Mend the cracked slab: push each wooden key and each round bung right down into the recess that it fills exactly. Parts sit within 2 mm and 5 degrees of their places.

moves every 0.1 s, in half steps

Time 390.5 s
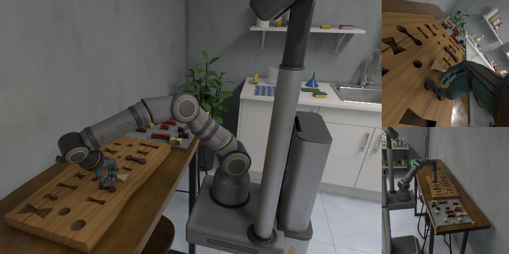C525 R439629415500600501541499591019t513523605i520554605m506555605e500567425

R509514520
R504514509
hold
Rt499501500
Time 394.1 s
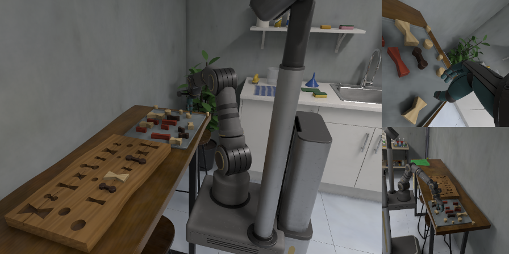C525 R506624560500600500488500599033t512516605i520562605m505562605e533557460

R592502614502484501500
R592504614500486500500
R592514614500486500500
R591528608503486499500
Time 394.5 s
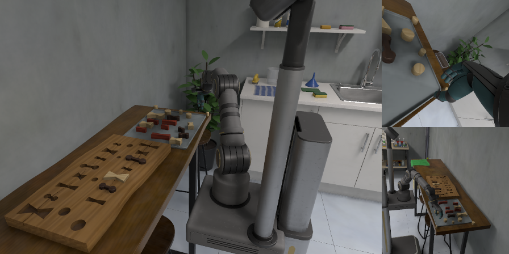C525 R521625578500600499480501598033t512516605i520562605m505562605e538566474

R572544585503488499500
R553552559
R527542533502496501500
R512526515
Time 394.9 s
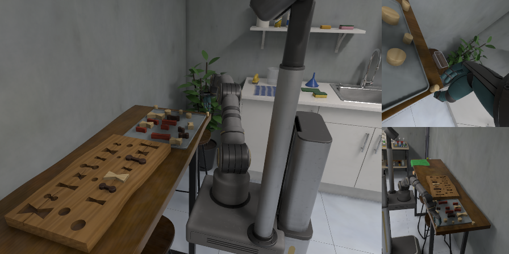C525 R529632587500600500476500597033t512516605i520562605m505562605e543577485

hold
hold
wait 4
R497498498
hold
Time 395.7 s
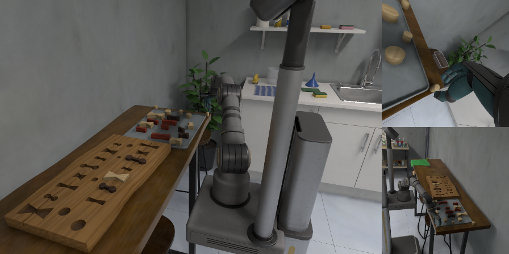C525 R529633588500600500476500597033t512516605i520562605m505562605e544578486

R497498498
hold
hold
R497518501t500507500i500495500m500494500
R497536501t500512500i500489500m500489500
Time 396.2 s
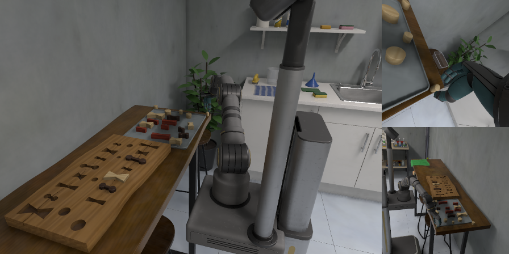C525 R529633588500600500476500597031t512517605i520561605m505561605e543578485

R494538501t500512500i500488500m500488500
R496528502t500503500i500499500m500499500
Rt501508498i499497499m500496498
Rt501513495i499495498m500494497
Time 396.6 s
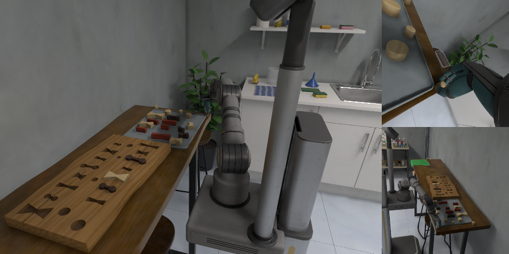C525 R529639588500600500476500597014t513527604i520553605m505553605e543579486

Rt502517494i499491497m499491496
Rt501514495m499492497
Ri499493498
hold
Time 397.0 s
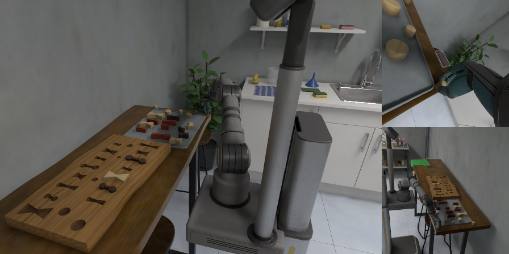C525 R529639588500600500476500597008t513530604i520551605m505550604e543579486

R498496499
R498480499
R496460495
R484426483500498500500
